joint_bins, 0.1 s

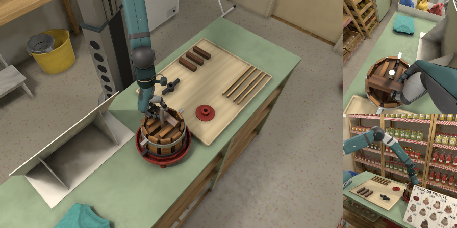R joints 54 59 80 24 78, 466 -499 182, 54 26 -80, -44 -73 -53, 11, tips 15 27 124, 15 62 124, 7 45 62. Torso joints 802. Base. Camera 720 -993 992, -22 52 -83, 92 39 0

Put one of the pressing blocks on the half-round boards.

128 128 128 128 128 0 128 125 129 128 130 128 128 128 128 128 128 128 128
